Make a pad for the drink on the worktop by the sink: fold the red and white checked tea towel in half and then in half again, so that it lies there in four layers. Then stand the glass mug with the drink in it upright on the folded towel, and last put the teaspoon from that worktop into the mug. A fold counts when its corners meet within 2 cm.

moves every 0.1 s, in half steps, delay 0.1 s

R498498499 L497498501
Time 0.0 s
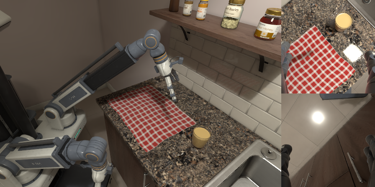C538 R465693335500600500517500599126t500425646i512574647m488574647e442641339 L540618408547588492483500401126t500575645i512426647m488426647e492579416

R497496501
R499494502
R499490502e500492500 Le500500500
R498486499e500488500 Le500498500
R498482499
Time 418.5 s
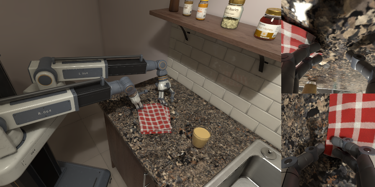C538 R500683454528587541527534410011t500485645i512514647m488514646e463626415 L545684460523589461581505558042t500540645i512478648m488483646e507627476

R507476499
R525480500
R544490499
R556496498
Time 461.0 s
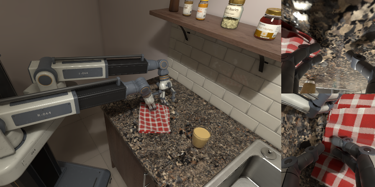C538 R520683452528587541527534410011t500485645i512514647m488514647e481627414 L547684460523589461581504558042t500540645i512479647m488483646e509627476

L498502499
Rm500501500
Rm500502500 Li500500501
hold
R494498499 Li500501500
R488498498m500503501
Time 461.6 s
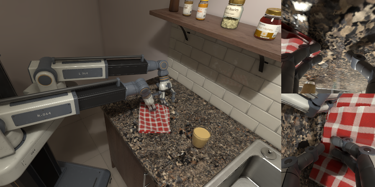C538 R520683452528587541527534410011t500485645i512514647m488513646e481627414 L547684459523589461581505558042t500540645i512479647m488483646e509627476

R486498497
R486498497
R484498496
R484498496m500503501
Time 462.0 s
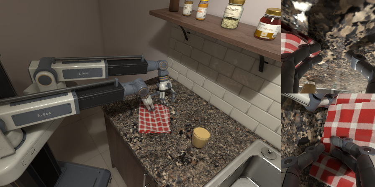C538 R517683452528587541527534410011t500485645i512514647m488514646e478627414 L547684459523589461581505558042t500540645i512479647m488483646e509627476

R486498497
R486498497
Rm500502502
hold
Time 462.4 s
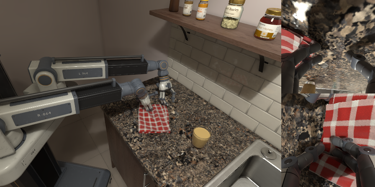C538 R514683451528587541527534410012t500485645i512514647m488514646e475627413 L547684459523589461581505558042t500540645i512479647m488483646e509627476

hold
R498500499m500502501 L499490502
L498482499
L500478491
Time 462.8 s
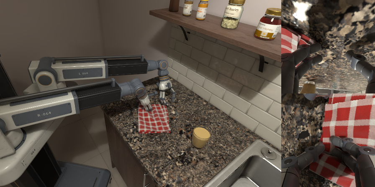C538 R514683451528587541527534410011t500485645i512514647m488513647e475627413 L547683460523589461581504558042t500540645i512480647m488483646e509626476

L502482480
L501490473
L501496469
L501504478
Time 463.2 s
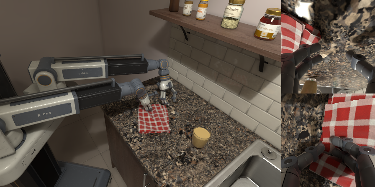C538 R514683451528587541527534410011t500485645i512514647m488513647e475627413 L548681455523589461581504558042t500540645i512480647m488483646e509624471

L500512488
Rm500503500 L498516495
L499514497
L498506499
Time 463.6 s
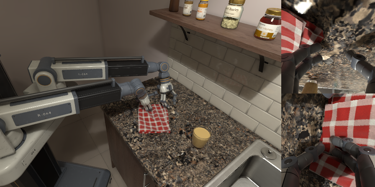C538 R514683451528587541527534410011t500485645i512514647m488514646e475627413 L548684453523589461581504558042t500540645i512480646m488483646e509627470

Rm500503501
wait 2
R500496500
R504494500
R507496499
R510496499m500502501
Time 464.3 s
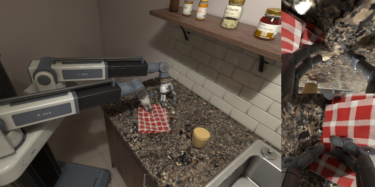C538 R515683451528587541527534410012t500485645i512514647m488515647e476627413 L548684453523589461581504558042t500540645i512480646m488483646e509627470

R511496501
R511498501
R509498500m500501501
R510498499m500500501
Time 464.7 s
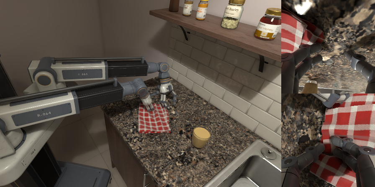C538 R517683451528587541527534410012t500485645i512514647m488516647e479627414 L548684453523589461581504558042t500540645i512480646m488483646e509627470

R512498500
R511498501m500501500
Rm500501500
R501498498
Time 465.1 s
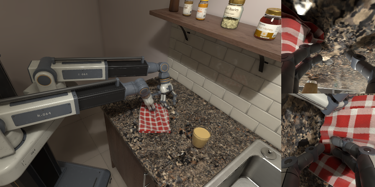C538 R519683452528587541527534410012t500485645i512514647m488515647e481627414 L548684453523589461581504558042t500540645i512480646m488483646e509627470

hold
Rm500500499
hold
R494498499
R488498498
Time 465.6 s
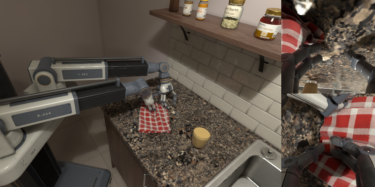C538 R519683451528587541527534410012t500485645i512514647m488514646e481627414 L548684453523589461581504558042t500540645i512480646m488483646e509627470

R485498499
R485498499
R485496499
R485496499
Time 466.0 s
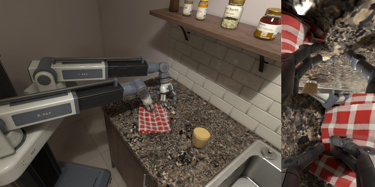C538 R516683451528587541527534410012t500485645i512514647m488514646e478627413 L548684453523589461581504558042t500540645i512480646m488483646e509627470

R487496500
R489494499
R495484497
R498476495
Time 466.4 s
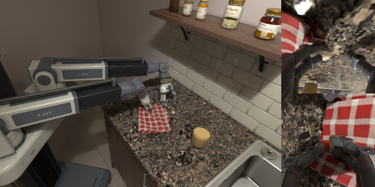C538 R514681451528587541527534410012t500485645i512514647m488514646e476626413 L548684453523589461581504558042t500540645i512480646m488483646e509627470

R506474485
R512474474
R513476468
R513480468
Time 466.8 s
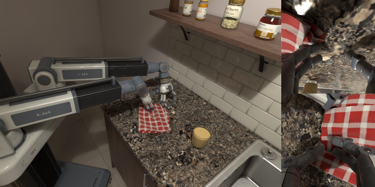C538 R516676446528587541527534410012t500485645i512514647m488514646e477621409 L548684453523589461581504558042t500540645i512480646m488483646e509627470

R508486481
hold
hold
hold
R483496507
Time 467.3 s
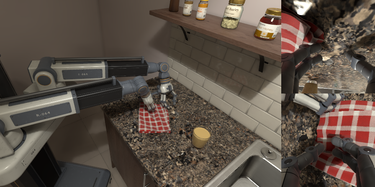C538 R518675444528587541527534410012t500485645i512514647m488514646e478620407 L548684453523589461581504558042t500540645i512480646m488483646e509627470

R466494516
R456492522
R454492525
R460498524
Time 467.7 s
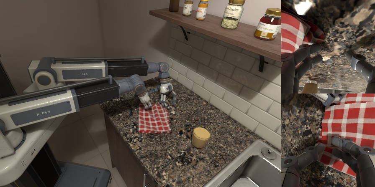C538 R511674448528587541527534410012t500485645i512514647m488514646e471619410 L548684453523589461581504558042t500540645i512480646m488483646e509627470

R466506520
R473514517
R477518513
R487520507
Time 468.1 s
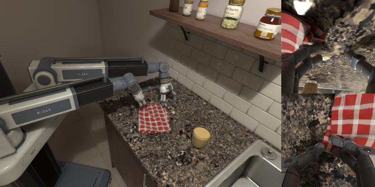C538 R504676452528587541527534410012t500485645i512514647m488514646e466622413 L548684453523589461581504558042t500540645i512480646m488483646e509627470

R496518503
R500518500
R501518498
R501516498
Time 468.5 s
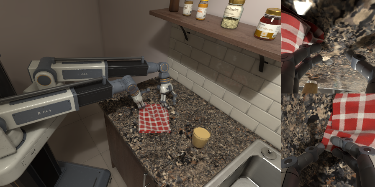C538 R503681453528587541527534410012t500485645i512514647m488514646e466626414 L548684453523589461581504558042t500540645i512480646m488483646e509627470

R503514499
R501508498m500500501
hold
hold
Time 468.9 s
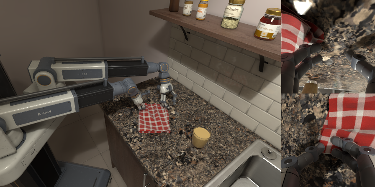C538 R504683453528587541527534410011t500485645i512514647m488512645e466627414 L548684453523589461581504558042t500540645i512480646m488483646e509627470

hold
Rm500503502 L499490502
L499480502
Rm500504502 L496476507
L492478511
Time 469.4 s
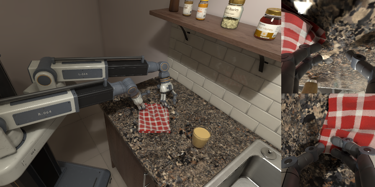C538 R504683453528587541527534410010t500485645i512514647m488512646e466627414 L548682453523589461581504558042t500540645i512480647m488483646e509624471

Rm500505502 L485484519
L480490523
Rm500506502 L479492525
L481494522
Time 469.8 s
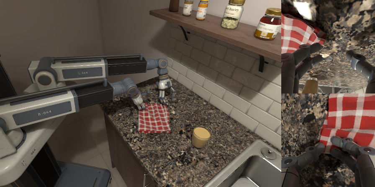C538 R504683453528587541527534410010t500485645i512514647m488512646e466627414 L545680458523589461581504558042t500540645i512480647m488483646e506623475

Rm500506502 L489496512
Rm500506502
Rm500507502
hold
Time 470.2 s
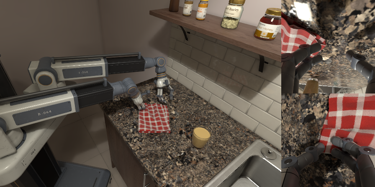C538 R504683453528587541527534410011t500485645i512514647m488513646e466627414 L543679460523589461581504558042t500540645i512480647m488483646e505623476

L496498500
R498502499m500507503 L487502500
L479508497
L483514498
Rm500508503 L492518498
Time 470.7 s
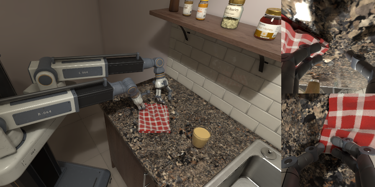C538 R504683453528587541527534410011t500485645i512514647m488513646e466627414 L540681460523589461581504558042t500540645i512480647m488483646e502624476

L498516499
L501512498
L503504499
Rm500509503 L507500499
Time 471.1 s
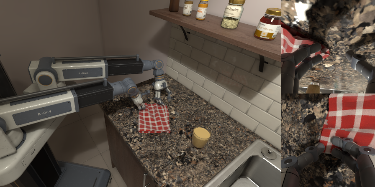C538 R504683453528587541527534410011t500485645i512514647m488513646e466627414 L540684460523589461581504558042t500540645i512480646m488483646e502627476

L510500499
L511500497
L512500500
L512500500
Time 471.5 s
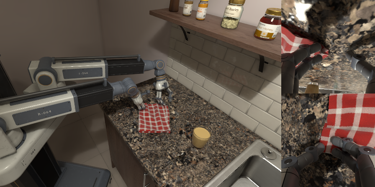C538 R504683453528587541527534410011t500485645i512514647m488513647e466627414 L542684460523589461581504558042t500540645i512480647m488483646e505627476

L512500500
Rm500510503 L510500499
hold
hold
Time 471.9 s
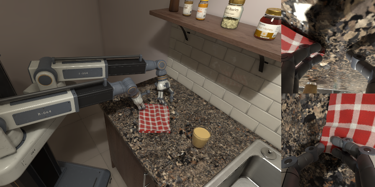C538 R504683453528587541527534410011t500485645i512514647m488513647e466627414 L544684460523589461581504558042t500540645i512480646m488483646e507627476

hold
L504498497
L505498498
L505498498
L505498498
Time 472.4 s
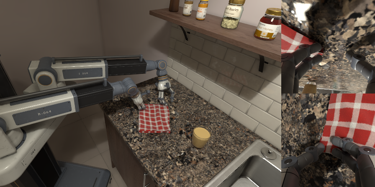C538 R504683453528587541527534410011t500485645i512514647m488513647e466627414 L545684460523589461581504558042t500540645i512480647m488483646e507627476

Rm500510503 L506498497
L505498498
hold
Li500501500
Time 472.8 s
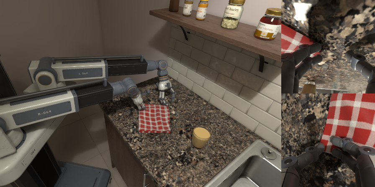C538 R504683453528587541527534410011t500485645i512514647m488514647e466627414 L546684460523589461581504558042t500540645i512480647m488483646e508627476

Rm500511503
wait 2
L499492497
L499488497
L501484498
L501482498
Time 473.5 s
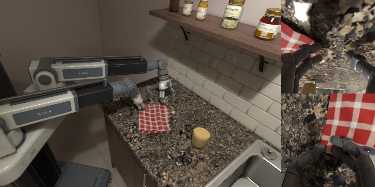C538 R504683453528587541527534410011t500485645i512514647m488514647e466627414 L547683460523589461581504558041t500540645i512481647m488483646e509625476

L501478494
L501474489
L502474488
L504476489
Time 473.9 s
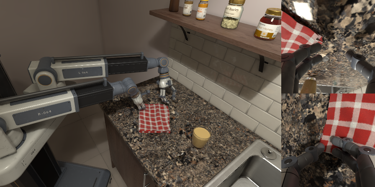C538 R504683453528587541527534410011t500485645i512514647m488514647e466627414 L547678458523589461581504558041t500540645i512481647m488483646e509621475

L501484494
hold
hold
L500498500
hold
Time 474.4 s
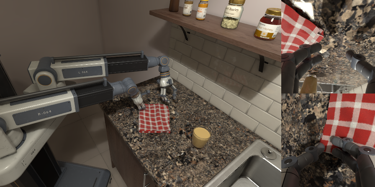C538 R504683453528587541527534410011t500485645i512514647m488514647e466627414 L547676458523589461581504558041t500540645i512481647m488483646e509620474

hold
L500506488
L503516479
L506522476
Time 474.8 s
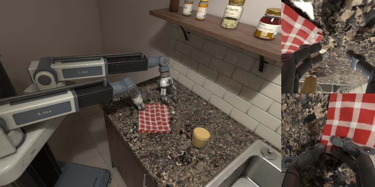C538 R504683453528587541527534410011t500485645i512514647m488514647e466627414 L548677456523589461581504558041t500540645i512481647m488483646e510622472

L507522479
Rm500511503 L503520486
L501518494
L501516498
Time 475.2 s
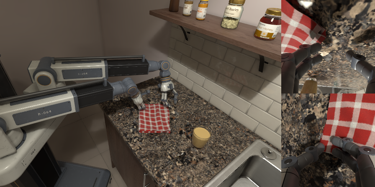C538 R504683453528587541527534410011t500485645i512514647m488514647e466627414 L549683453523589461581504558041t500540645i512481647m488483646e511626470

L498512499
L498506499
hold
hold
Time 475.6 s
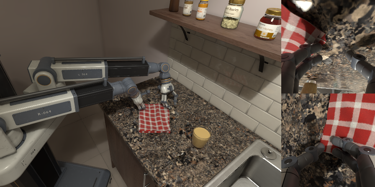C538 R504683453528587541527534410012t500485645i512514647m488514647e466627414 L549684453523589461581504558041t500540645i512481646m488483646e511627470

R499490497 Li500501500
R500478496
R507474488
R514474478m500497499
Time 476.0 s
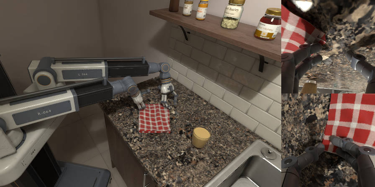C538 R504680452528587541527534410016t500485645i512514647m488524649e466624413 L549685453523589461581505558041t500540645i512481646m488483646e511627470

R524480461m500492498
R534486446m500491497
R538488439
R538488439
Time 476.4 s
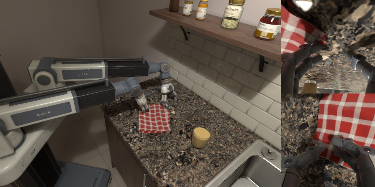C538 R511677441528587541527534410012t500485645i512514647m488516647e472622404 L549685453523589461581505558041t500540645i512481646m488483646e511627470

R540488440m500498500
R541488438
R541492442
R540496447
